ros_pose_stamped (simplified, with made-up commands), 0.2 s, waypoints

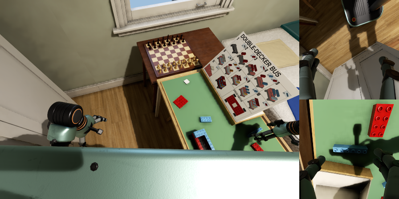R 318 -615 76, 17 10 -98, -58 82 -2, 105, tips 0 -61 145, 12 61 147, -12 60 147. L 258 256 197, 0 0 -100, -93 36 0, 126, tips 0 75 145, 12 -74 147, -12 -74 147. Base. Camera 115 0 817, 46 1 -89, 2 -100 0
right_pose: {position: {x: 0.3181, y: -0.6153, z: 0.0761}, orientation: {x: -0.301, y: 0.948, z: 0.020, w: 0.098}}
right_gripper: {position: 0.1046}
right_thumb: {thumb_x: 0.0000, thumb_y: -0.0611, thumb_z: 0.1453}
right_index: {index_x: 0.0115, index_y: 0.0608, index_z: 0.1466}
right_middle: {middle_x: -0.0115, middle_y: 0.0604, middle_z: 0.1466}
left_pose: {position: {x: 0.2581, y: 0.2561, z: 0.1966}, orientation: {x: 0.565, y: -0.825, z: -0.002, w: 0.001}}
left_gripper: {position: 0.1261}
left_thumb: {thumb_x: 0.0000, thumb_y: 0.0751, thumb_z: 0.1455}
left_index: {index_x: 0.0115, index_y: -0.0740, index_z: 0.1466}
left_middle: {middle_x: -0.0115, middle_y: -0.0740, middle_z: 0.1466}
base: {forward: 0.0000, left: 0.0000, turn_left: 0.000}

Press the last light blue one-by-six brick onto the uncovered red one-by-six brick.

right_pose: {position: {x: 0.3176, y: -0.6154, z: 0.0807}, orientation: {x: -0.285, y: 0.954, z: 0.020, w: 0.094}}
right_gripper: {position: 0.0883}
right_thumb: {thumb_x: 0.0000, thumb_y: -0.0491, thumb_z: 0.1453}
right_index: {index_x: 0.0115, index_y: 0.0488, index_z: 0.1466}
right_middle: {middle_x: -0.0115, middle_y: 0.0484, middle_z: 0.1466}
left_pose: {position: {x: 0.2580, y: 0.2562, z: 0.1966}, orientation: {x: 0.565, y: -0.825, z: -0.002, w: 0.001}}
